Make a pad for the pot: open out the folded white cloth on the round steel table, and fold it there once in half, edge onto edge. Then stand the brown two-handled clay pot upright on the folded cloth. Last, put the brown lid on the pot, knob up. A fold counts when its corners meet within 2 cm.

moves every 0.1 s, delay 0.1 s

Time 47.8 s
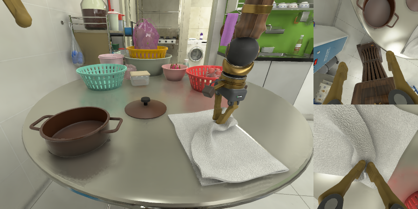C525 R554557355497599512479488597004e560430323 L450494295500600500576500565100e452407222

R497485503501500500495
R499492501
R501497500500500500500
hold
hold
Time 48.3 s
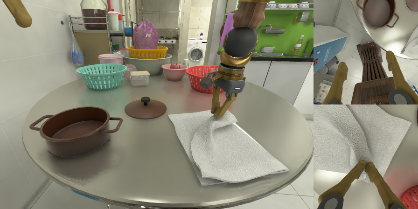C525 R553554356497599512479488597003e558427321 L450494295500600500576500565100e452407222

hold
hold
hold
hold
R503499499
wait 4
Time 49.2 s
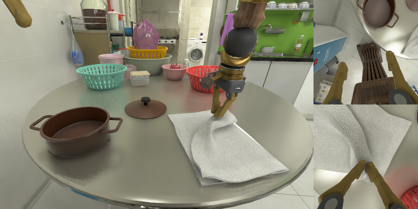C525 R553554356497599512479488597003e558427321 L450494295500600500576500565100e452407222

R499483499500496499500
R495467499499491499500
R491453500499486498500e472476480
R489449501498484498500e471476478
R485449504497482498500e471480478
R481454507497480498500e473487483
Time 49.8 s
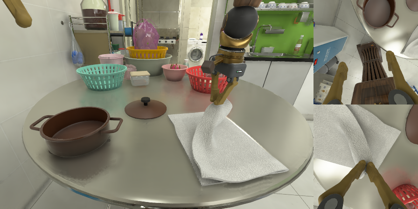C525 R550539356497599510463490592003e553415311 L450494295500600500576500565100e452407222

R473469511497478498500e471501495
R466487516497478498500
R462508519497479498500
R461521521497480498500
R464530519498481499500
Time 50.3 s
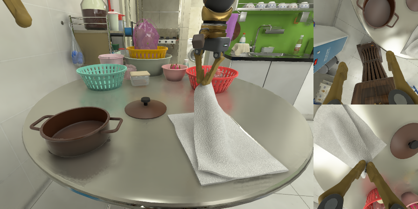C525 R536531363499600504436496577003e544417311 L450494295500600500576500565100e452407222

R467536517498483499500
R471541515498485499500
R475543513499487499500
R480542509500491500500
R485538506
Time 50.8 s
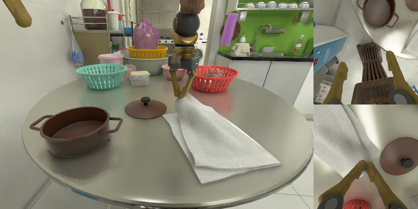C525 R523546370501600500421501561003e537431320 L450494295500600500576500565100e452407222

R492525503
R497512501
hold
hold
hold
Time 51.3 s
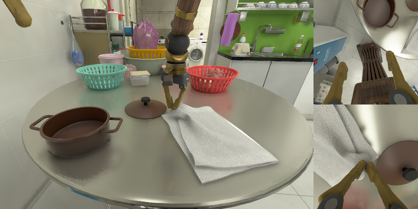C525 R519556372500600500419500558003e534440324 L450494295500600500576500565100e452407222

hold
R501488502500497500500
R500478505500495500500e493504499
R499470508500493500500
R497472507500492500500
R493485505500494500500
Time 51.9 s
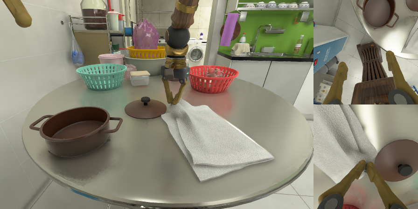C525 R519551374500600500416500555003e535437322 L450494295500600500576500565100e452407222

R490501502500496500500
R489513499
R490519496
R493520495
R495520492
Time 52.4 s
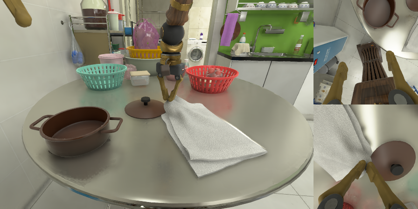C525 R514551375500600500413500550003e532440323 L450493295500600500576500565100e452407222

R497520492
R498518491
R499512493
R500506495
hold
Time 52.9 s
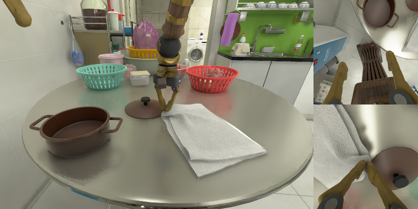C525 R513559372500600500413500550003e531444324 L450493295500600500576500565100e452407222

hold
hold
R502495499500507500500
R503492498500514500500
R503490498500519500500
R503490498500520500500
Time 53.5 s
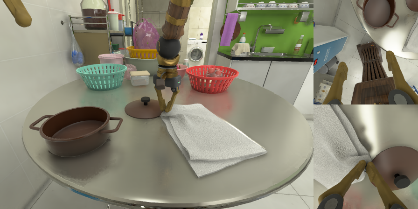C525 R513558372500600500418500558003e530443323 L450493295500600500576500565100e452407222

R502492498500521500500
R502494498500521500500
R501497498500521500500
R500500498500521500500
R499504498500521500500e482521500
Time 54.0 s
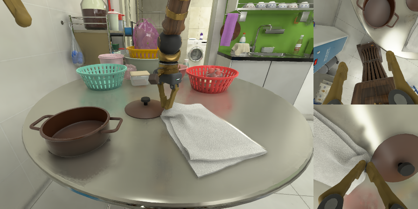C525 R513556372500600500440500580003e528442321 L450493295500600500576500565100e452407222

R499506499500521500500
R498508499500521500500
R498508499500520500500
R499505499500514500500
hold
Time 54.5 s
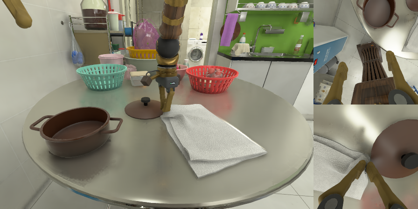C525 R512559372500600500467500594003e523445321 L450494295500600500576500565100e452407222

hold
hold
R499492503501495500500
R497486507501490500500
R493486511500486500500
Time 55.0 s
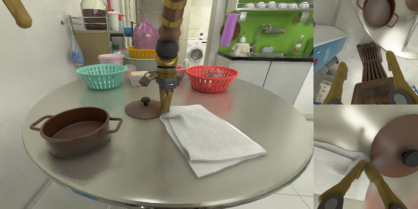C525 R511559372500600500467500594003e523445321 L450494295500600500576500565100e452407222

R491493511500485500500
R489502510500485500500
R489507508500487500500
R493507505
R497503502501496500519
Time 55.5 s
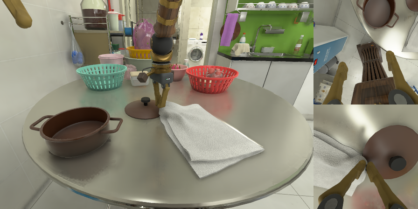C525 R507558377500600500448501586003e523449322 L450494295500600500576500565100e452407222

R500499499
R501493498501499501520
R502479497
R503466494500501500508
R507464484500508500500
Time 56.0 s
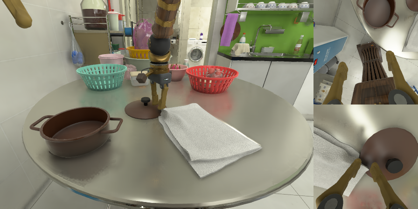C525 R506557378500600500446500584025e523448322 L450494295500600500576500565100e452407222

R511473473499515500509e492482487
R516485464499520500500
R518492460499522500509
R518495457499523500500
R519496456499524500509
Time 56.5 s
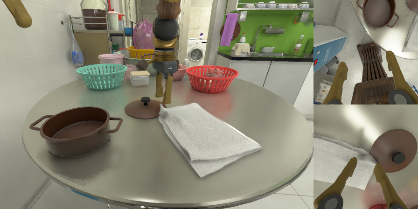C525 R511546365500600500468500595051e523431313 L450494295500600500576500565100e452407222

R519498456499524500500
R519500456499523500500
R518502456499523500500
R519503456499523500500
R519505456499523500500e493500495
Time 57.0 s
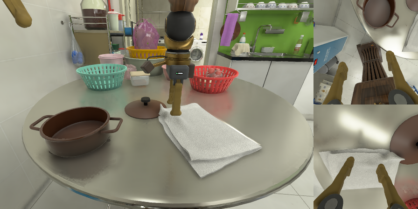C525 R518546349499600499499501600060e525424309 L450494295500600500576500565100e452407222

R519507456499523500500e494502498
R519508457499524500500e497503501
R518509457499524500500e503504506
R518508460499522500500e506505508
R516508464499519500500e506507510
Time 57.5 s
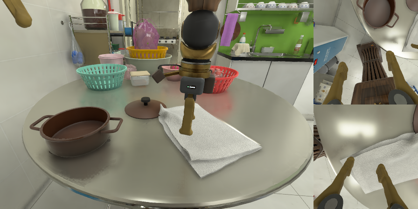C525 R525549330499600499534502594060e529420308 L450494295500600500576500565100e452407222

R512505476499512500500e499508507
Re490508502
R504501496500502499500
R502500498
hold
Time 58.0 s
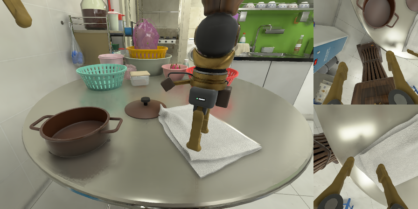C525 R529551321498600498549503587060e536420311 L450494295500600500576500565100e452407222

R502500498500500500500
R503500502500499500512
R506502516500494500500
R509503534501489500527
R512505551501484500500
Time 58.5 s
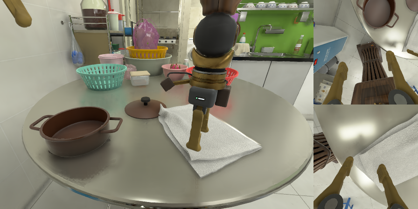C525 R529551323499600498548502588071e535420311 L450493295500600500576500565100e452407222

R514506561502480500514
R515508562502479500500
R514512556502481499500
R511520538502487499500
R506527520
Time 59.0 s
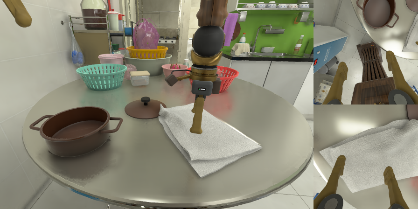C525 R534555349500600499520501598100e534430318 L450493295500600500576500565100e452407222

R503527506
R502521501
R501512499
R503504498
R510501495
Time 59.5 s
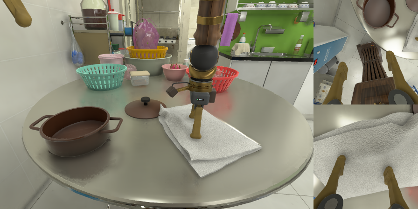C525 R535564352500600500517500599100e535437323 L450493295500600500576500565100e452407222

R518501491
R526501490
R529501490
R532501497
R533501503
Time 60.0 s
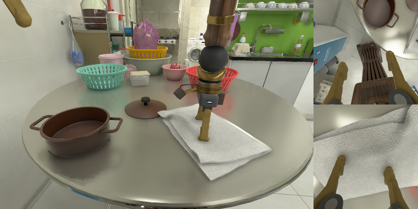C525 R541564350500600500516500599100e542436324 L450493295500600500576500565100e452407222

R534500509
R534500512
R533500514
R531498513
R522486509
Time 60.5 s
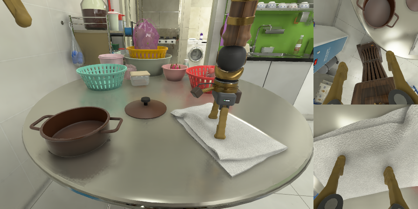C525 R555564354500600500516500599100e554437326 L450494295500600500576500565100e452407222

R512473502500501500490
R501466487500504500500
R494467472499508500479
R490477458499512500500
R487487450499515500487
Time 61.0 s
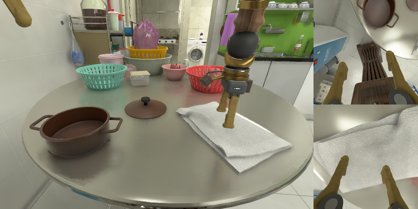C525 R558553350500600500522500598079e554426320 L450493295500600500576500565100e452407222

R486494445499516500500
R486497446498516500491
R488497453498514501500
R492498463498511501500
R496498477
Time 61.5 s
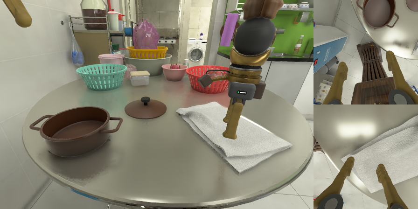C525 R551551329499600498543502590060e555420316 L450493295500600500576500565100e452407222

hold
R501499496
hold
hold
R501512497500502500497
